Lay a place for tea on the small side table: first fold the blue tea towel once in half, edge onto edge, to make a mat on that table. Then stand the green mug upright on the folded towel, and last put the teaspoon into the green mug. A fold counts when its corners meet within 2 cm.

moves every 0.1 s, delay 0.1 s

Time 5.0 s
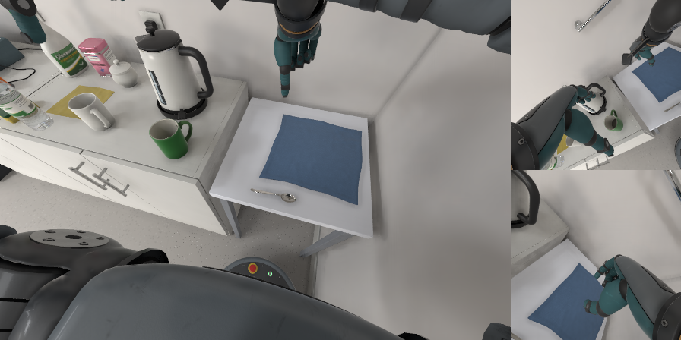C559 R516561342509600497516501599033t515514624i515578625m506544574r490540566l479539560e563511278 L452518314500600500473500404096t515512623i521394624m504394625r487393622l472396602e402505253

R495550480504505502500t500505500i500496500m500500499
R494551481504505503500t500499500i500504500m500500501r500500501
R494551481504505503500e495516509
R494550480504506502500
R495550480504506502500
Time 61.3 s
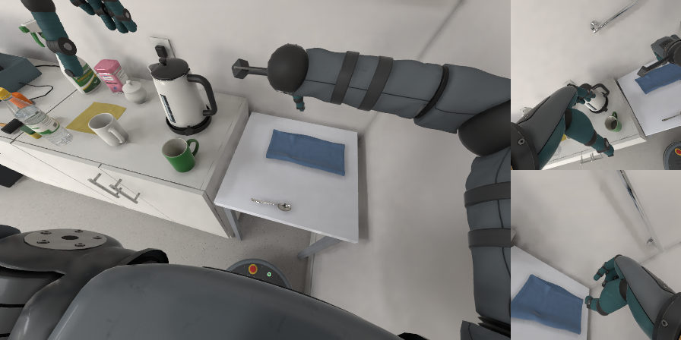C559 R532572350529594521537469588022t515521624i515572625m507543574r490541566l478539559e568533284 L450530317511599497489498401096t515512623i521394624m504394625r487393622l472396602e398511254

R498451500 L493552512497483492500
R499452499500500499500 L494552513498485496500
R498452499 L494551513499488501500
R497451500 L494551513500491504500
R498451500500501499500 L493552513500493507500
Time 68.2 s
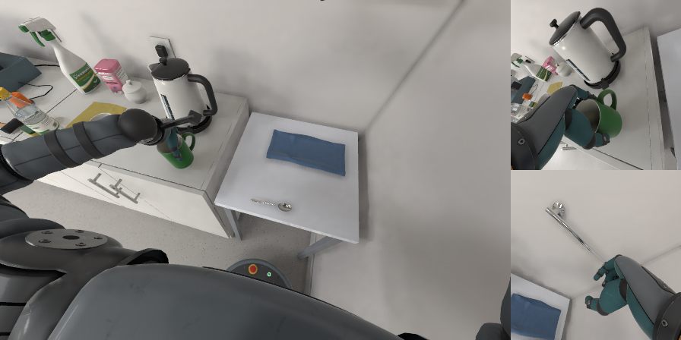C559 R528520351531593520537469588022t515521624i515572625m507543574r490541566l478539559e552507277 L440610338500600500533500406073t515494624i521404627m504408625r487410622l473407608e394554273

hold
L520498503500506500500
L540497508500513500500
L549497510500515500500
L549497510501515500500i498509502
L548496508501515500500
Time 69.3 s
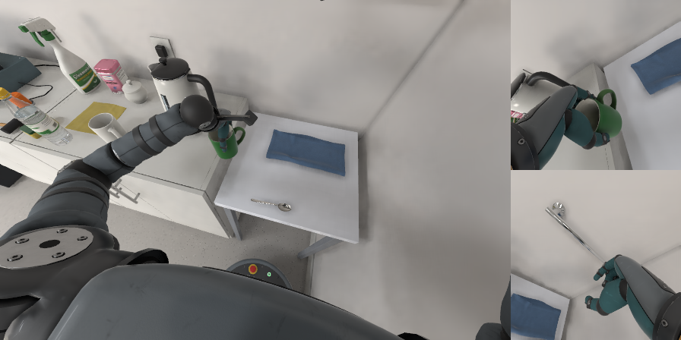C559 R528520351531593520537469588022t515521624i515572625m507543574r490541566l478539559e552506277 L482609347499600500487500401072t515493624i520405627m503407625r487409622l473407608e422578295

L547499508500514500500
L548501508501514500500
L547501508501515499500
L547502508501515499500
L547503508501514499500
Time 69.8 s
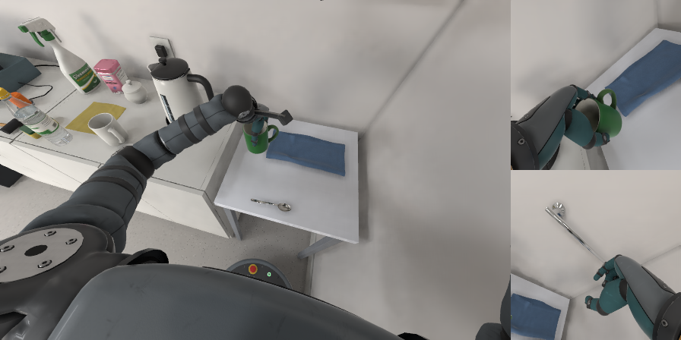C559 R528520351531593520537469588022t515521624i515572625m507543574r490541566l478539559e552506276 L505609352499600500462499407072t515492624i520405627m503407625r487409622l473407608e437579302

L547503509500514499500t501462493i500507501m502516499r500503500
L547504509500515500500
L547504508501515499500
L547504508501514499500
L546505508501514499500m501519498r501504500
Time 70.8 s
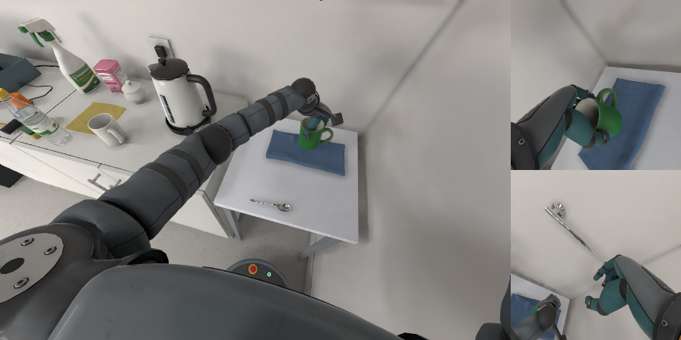C559 R528520351531593520537469588022t515521624i515572625m507543574r490541566l478539559e551506276 L551618361499600500423499437071t516491625i521406627m505406626r487409621l473407608e478569305

Re497499499 L499517498500500499500e508499497
L499511498e507499497
L499506498e506499497
Le504499498
L498500498
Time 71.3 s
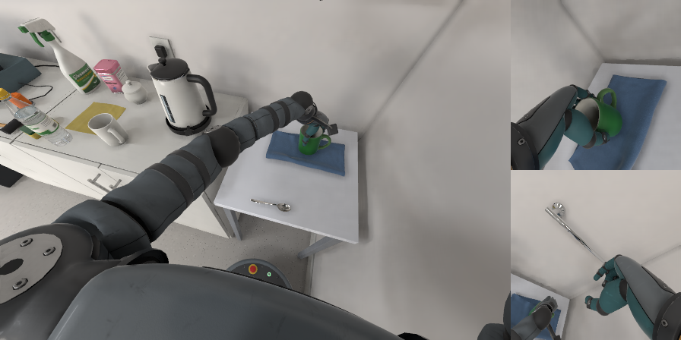C559 R528520351531593520537469588022t515521624i515572625m507543574r490541566l478539559e551505276 L552627361500600500422500437071t516491625i521406627m505406626r487409621l473407608e482569304

hold
hold
L498501498t499472496i500504501m500514499
Lt500491500i500501500m500505500r500501500
L498500497t500501500i500500501m500499500r500499500
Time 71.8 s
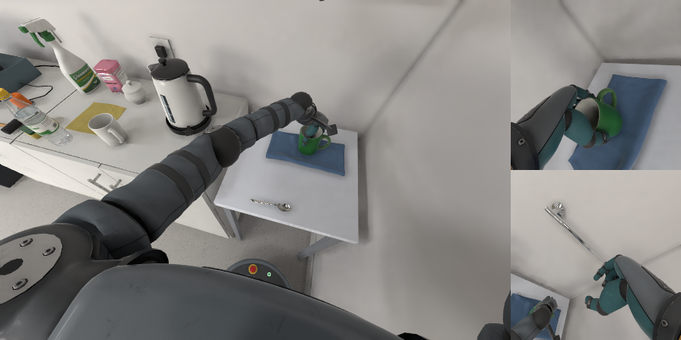C559 R528520351530593520537469588022t515521624i515572625m507543574r490541566l478539559e551506276 L552627362500600500422500437071t516491625i521405627m504406626r487409621l473407608e482568304

Lt500501500i500499500r500498500l500499499
Lt500501500m500498500r500497500l500498499
Lt500501500i499500500m500497500r500497500l500497499
Lt500504499i500498499m500494500r500494500l500495498
Lt500513499i500494498m500490500r500490500l500492496
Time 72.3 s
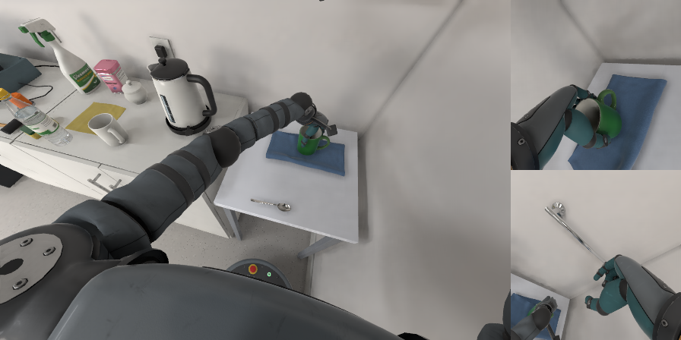C559 R528520351530593520537469588022t515521624i515572625m507543574r490541566l478539559e551506276 L552628362500600500422500437078t516496625i521402627m504404626r487406621l472405607e482569304

Lt500522496i500492497l500492496
Lt500515498i500490497r500493500l499493497
Lt499505499i500491496r500496500l499495497
Li500492497
hold
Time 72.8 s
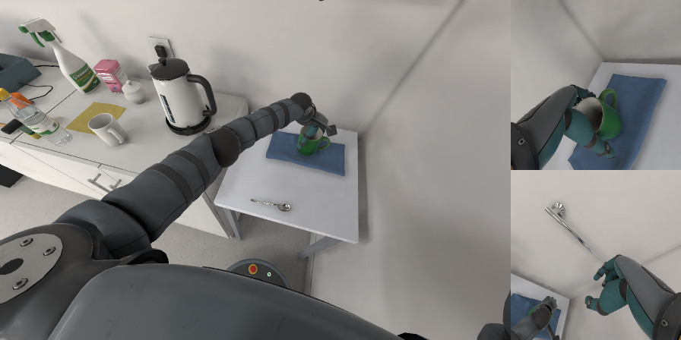C559 R528520351530593520537469588022t515521624i515572625m507543574r490541566l478539559e551506276 L552628362500600500422500437096t516515622i521395624m504394626r487394622l472397603e482569304

Li500497499
Li500501500
Li500503501
hold
hold
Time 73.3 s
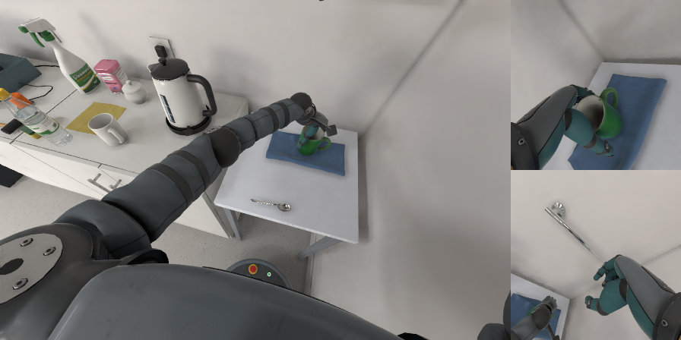C559 R528520351531593520537469588022t515521624i515572625m507543574r490541566l478539559e551506276 L552628362500600500422500437096t515513623i521393623m504394626r487393622l472396602e482569304

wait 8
L499498498
L499491498
L499482497e494490507
L498473497e491483511
L498468498e493481509
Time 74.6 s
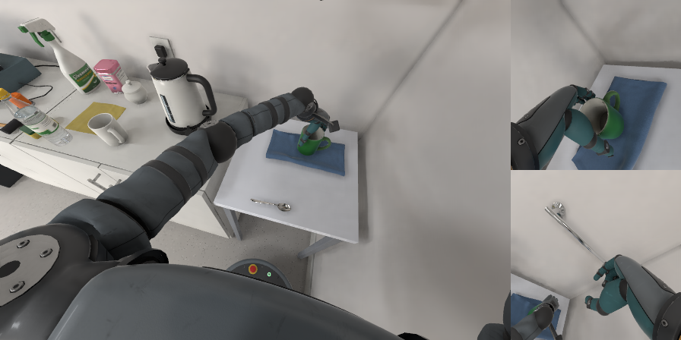C559 R528520351530593520537469588022t515521624i515572625m507543574r490541566l478539559e551505276 L552622361500600500422500437096t515513623i521394624m504394626r487393622l472396602e480567306

L499466498
L499469497
L499481497
L499493498
hold
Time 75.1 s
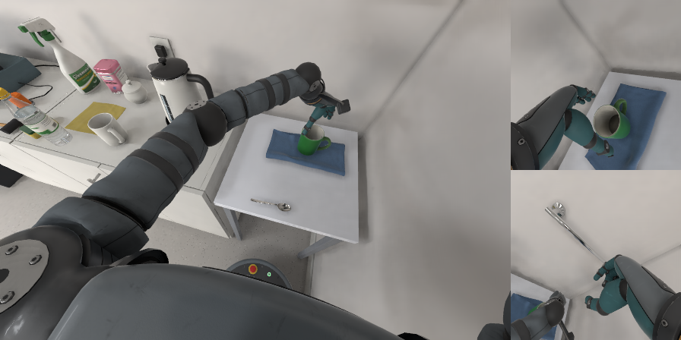C559 R528520351531593520537469588022t515521624i515572625m507543574r490541566l478539559e551505276 L551609361500600500423500437096t515513623i521394624m504394626r487393622l472396602e476559310

hold
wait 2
L499500497
L498500497
hold
hold
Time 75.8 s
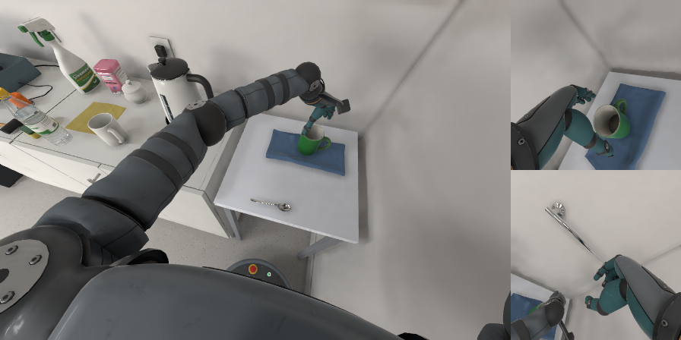C559 R528520351531593520537469588022t515521624i515572625m507543574r490541566l478539559e551505276 L551609361500600500422500437096t515513623i521394624m504394626r487393622l472396602e476559310

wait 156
Li499500500m500507500r500502501
Li497500500m500536492r500525500l501510505
Li495500500m501557470r501555484l504540505
Li495501500m502551453r503560458l507562484
Li497501500m502527457r503539449l506553459
Lr502514464l504527457
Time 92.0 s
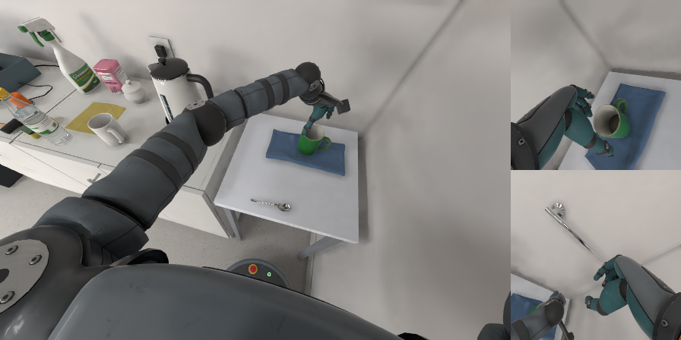C559 R528520351531593520537469588022t515521624i515572625m507543574r490541566l478539559e551505276 L551609361500600500422500437076t515513623i516394624m505449599r488446606l475435607e476559310

Ll500505472
Ll500500490
Lr500500498l500499496
Lr500499496l501499498
Lr500500498
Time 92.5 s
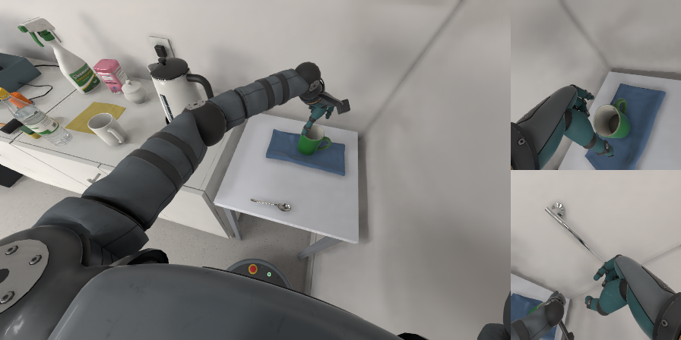C559 R528520351531593520537469588022t515521624i515572625m507543574r490541566l478539559e551505276 L551609361500600500422500437072t515513623i515395624m506457574r490460570l478462561e476559310

Lr500500498
Lr500500498
hold
L496495494501498499500t500488502i500505502r500500499
L491488488502496498500t501484501i500511501
L486483484502494498500t500484498i500512501
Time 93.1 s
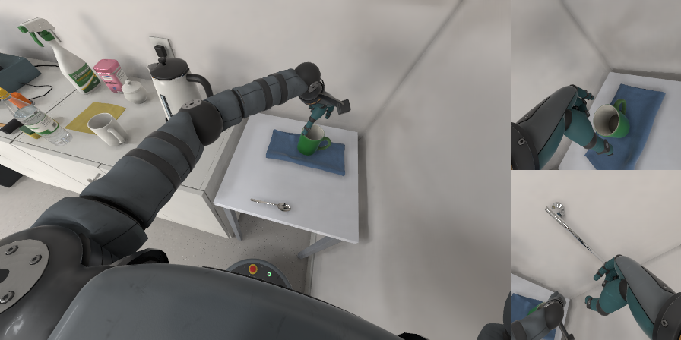C559 R528520351530593520537469588022t515521624i515572625m507543574r490541566l478539559e551505276 L550607360501600501424501435065t515507624i515398625m506457574r490460566l479461560e474559310

L484481481503493497500t500488492i500511496
L485482481503492497500t501487484i500511489
L485483482502492497500t501490486i501513483
L486484482502493497500t501489490i501511486e482495502
L485487481502493498500t501489496i501510492e483495501
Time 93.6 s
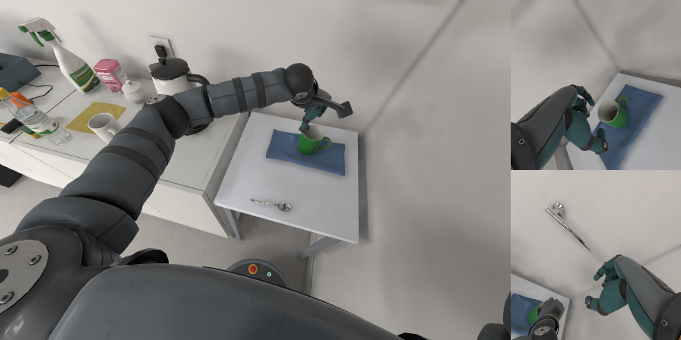C559 R528520351530593520537469588022t515521624i515572625m507543574r490541566l478539559e551505276 L543597351507600507434510426032t516485609i516421612m506457574r490460566l479461560e459558313

L484492480501493499500t501490498i501510498
L484496479500493499500t501490499i501511500
L484501478500493499500t500499499i501503499m500500499r500500499l500500499
L483506477500493500500t499505500i500501500m500499500r500499500
L481511477499493500500t500502500i500502500m500499500r500499500
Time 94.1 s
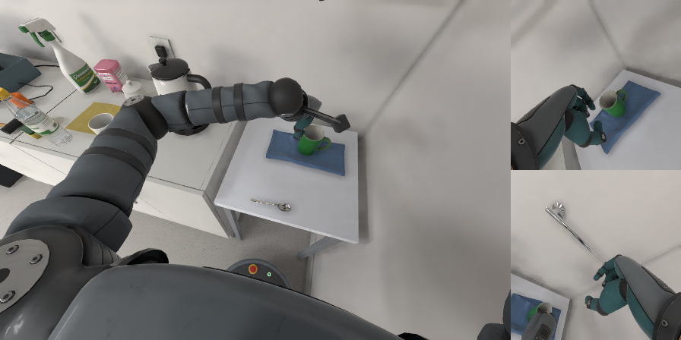C559 R528520351531593520537469588022t515521624i515572625m507543574r490541566l478539559e551506276 L533596339509599510446513417016t517475606i517432607m506457574r490460566l479461559e448559312

L480515475499493501500t500499500r500500501
L480520474498493501500t500496500
L479525473497493502500t500495500e488511495
L478530472497493502500t500494498i501506497m500501499r500500498
L478533471497493502500t500499500i500501500m500501500r500500499l500500501
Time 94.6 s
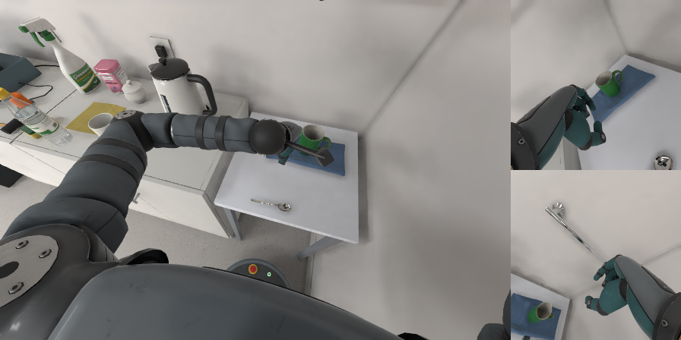C559 R528520351531593520537469588022t515521624i515572625m507543574r490541566l478539559e551506276 L522606327506599508457510410012t517472606i517435608m506456574r490460567l479461559e442564310

L477535471496493503500t500499499i500503499l501500500
L477536471496493503500t500501501i499498501m500500501l500500501
L477536471497493503500
L477536470497493503500i500498501e490517488
L482527477497494502500
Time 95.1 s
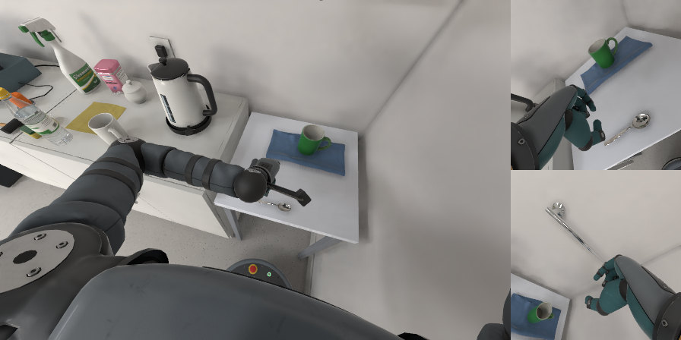C559 R528520351531593520537469588022t515521624i515572625m507543574r490541566l478539559e551506276 L509626311501600502469503405009t517471606i518436607m506457574r490460566l479461560e436576304

L492512489
hold
hold
hold
hold
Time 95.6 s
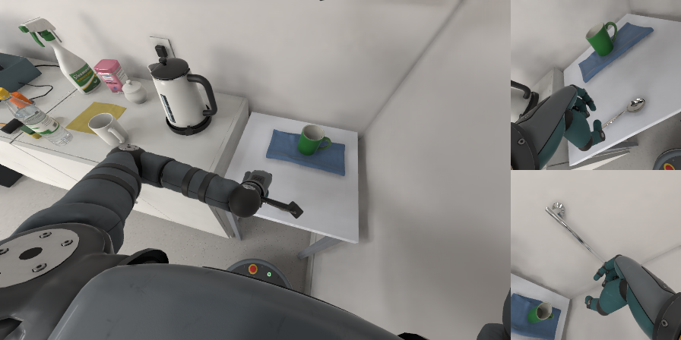C559 R528520351531593520537469588022t515521624i515572625m507543574r490541566l478539559e551506276 L505631307500600500473500404010t517471606i518435608m506457574r490460566l478461560e434579301

hold
L502500500
hold
hold
hold
L501513498
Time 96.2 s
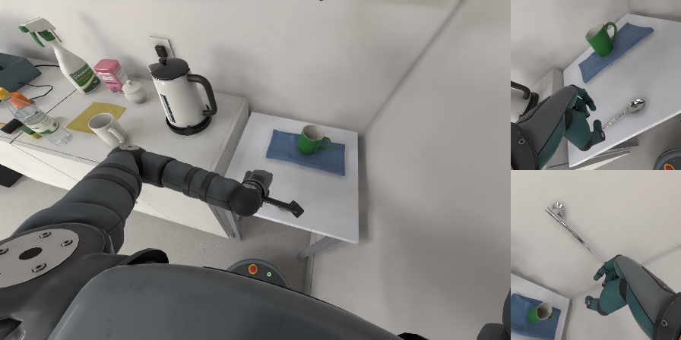C559 R528520351531593520537469588022t515521624i515572625m507543574r490541566l478539559e551506276 L506631307500600500473500404010t517471606i518435608m506457574r490460566l478461560e434579301

L502527498
L502530498
L501526498
L500520499
L500514499
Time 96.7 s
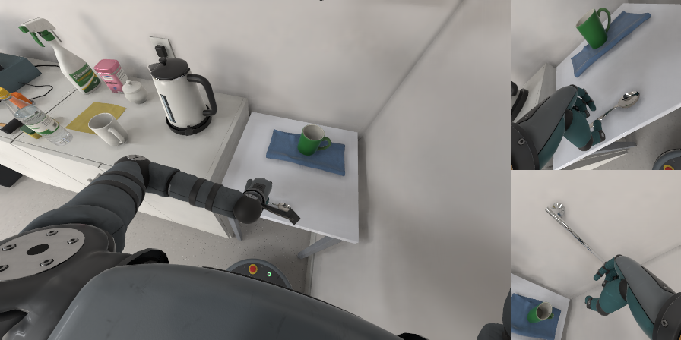C559 R528520351531593520537469588022t515521624i515572625m507543574r490541566l478539559e551506276 L506644307500600500473500404010t517471606i518435608m506457574r490460566l478461560e435584298

L500510499
L501507499e502500501
L501504498
hold
hold
